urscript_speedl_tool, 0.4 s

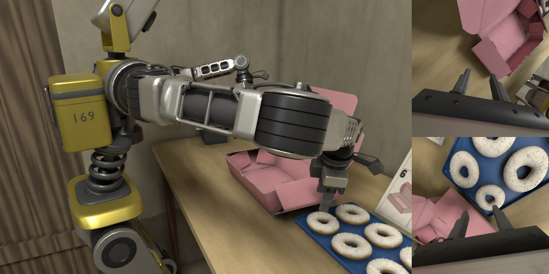R 275 392 641, -1 95 30, -23 29 -93, 54. L 161 288 1102, 12 91 -39, -56 -26 -78, 44. Base. Camera 477, -2 32 95, 100 5 0

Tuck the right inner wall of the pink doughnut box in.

speedl(in_tool([-0.026, 0.000, 0.003, 0.42, -0.16, -0.34]), a=5) # right
rq_move(131) # right
speedl(in_tool([-0.026, 0.012, 0.070, -0.27, 0.16, -0.60]), a=5) # left
rq_move(154) # left
set_base([0.000, 0.000, 0.000])
